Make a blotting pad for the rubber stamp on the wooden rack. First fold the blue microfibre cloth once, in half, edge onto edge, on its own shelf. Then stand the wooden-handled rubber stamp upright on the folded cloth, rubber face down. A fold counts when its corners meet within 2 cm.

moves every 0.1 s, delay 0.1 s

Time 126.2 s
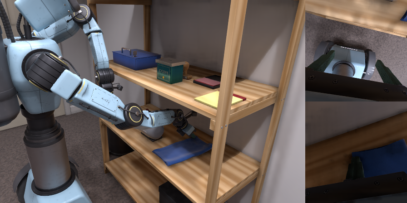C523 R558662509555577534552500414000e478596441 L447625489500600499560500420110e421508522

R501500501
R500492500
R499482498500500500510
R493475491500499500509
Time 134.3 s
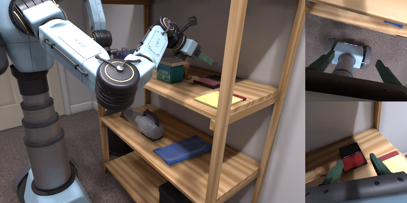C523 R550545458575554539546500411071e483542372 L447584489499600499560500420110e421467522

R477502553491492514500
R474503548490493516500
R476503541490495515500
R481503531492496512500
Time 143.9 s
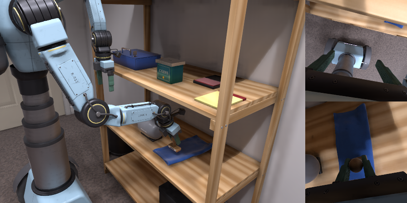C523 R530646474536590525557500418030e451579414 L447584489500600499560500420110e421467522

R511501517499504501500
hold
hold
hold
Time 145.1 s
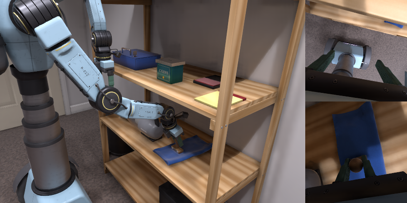C523 R534654481536590523553500415030e459573429 L447584489500600499560500420110e421467522

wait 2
R499503499500500500490
hold
R498502499500500501510
R499502499500500501508
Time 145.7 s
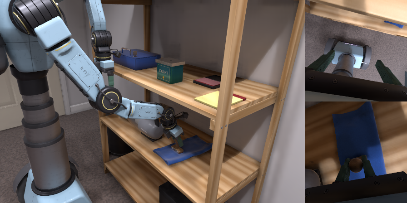C523 R534655481537590523553500415030e459573429 L447584489500600499560500420110e421467522

hold
R501500500
R500500500500500500521
hold
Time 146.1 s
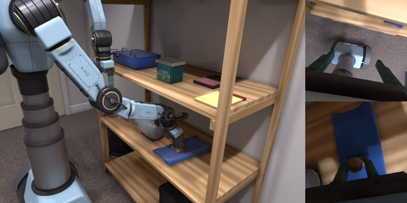C523 R534655481536591523553500415038e459573429 L447584489499600499560500420110e421467522

hold
hold
R499499499500500500508
R494496496
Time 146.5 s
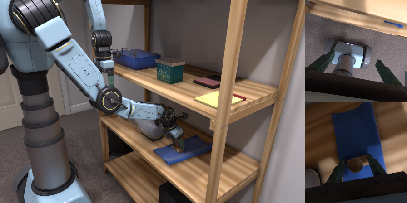C523 R534655481536591523553500415059e459573429 L447584489500600499560500420110e421467522

R487492492
R479489487500500499500
R474487484500500498503
R468488480502500497500
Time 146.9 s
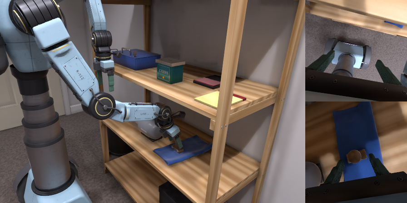C523 R529652478536590523553500415067e452578422 L447584489499600499560500420110e421467522

R464489478503500495500
R462491477503500494500
R463491478503500494500
R472493483503500496500
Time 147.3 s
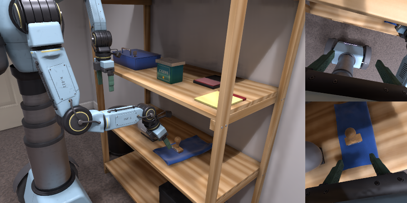C523 R514647468542587526553500415070e434584408 L447584489499600499560500420110e421467522

R481496489502500497500
R491499495501500498500
R497500498
hold
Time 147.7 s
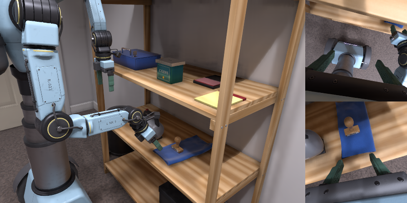C523 R505645463546584529553500415070e424584400 L447584489499600499560500420110e421467522

R500500500
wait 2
R500500501
R499501501
hold
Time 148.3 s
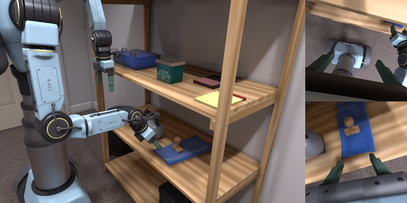C523 R505645463546584529553500415070e424584400 L447584489499600499560500420110e421467522

hold
hold
hold
hold
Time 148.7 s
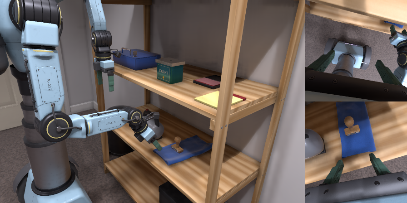C523 R505645463546584529553500415070e424584400 L447584489500600499560500420110e421467522

hold
hold
hold
hold
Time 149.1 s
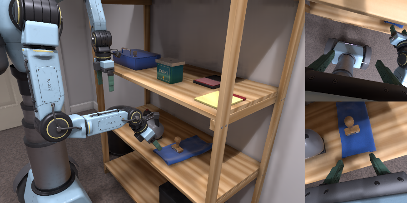C523 R505645463546584529553500415070e424584400 L447584489499600499560500420110e421467522

done
